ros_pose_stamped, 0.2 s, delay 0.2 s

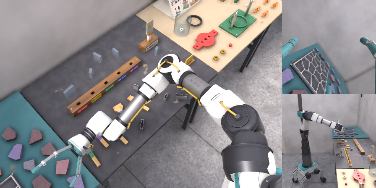R 674 -53 216, 55 84 -2, 76 -49 42, 175, tips 0 -96 200, 83 48 200, -83 48 200. Base. Camera 307 160 1188, 5 -53 -84, -100 -10 0
pose: {position: {x: 0.6742, y: -0.0535, z: 0.2163}, orientation: {x: -0.539, y: -0.467, z: -0.674, w: 0.191}}
gripper: {position: 0.1749}
thumb: {thumb_x: 0.0000, thumb_y: -0.0962, thumb_z: 0.1996}
index: {index_x: 0.0833, index_y: 0.0480, index_z: 0.1996}
middle: {middle_x: -0.0833, middle_y: 0.0481, middle_z: 0.1996}
base: {forward: 0.0000, left: 0.0000, turn_left: 0.000}

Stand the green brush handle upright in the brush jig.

pose: {position: {x: 0.7052, y: -0.0942, z: 0.1252}, orientation: {x: -0.492, y: -0.692, z: -0.527, w: -0.042}}
index: {index_x: 0.0832, index_y: 0.0479, index_z: 0.1996}
middle: {middle_x: -0.0832, middle_y: 0.0479, middle_z: 0.1996}
base: {forward: 0.0000, left: 0.0002, turn_left: 0.000}
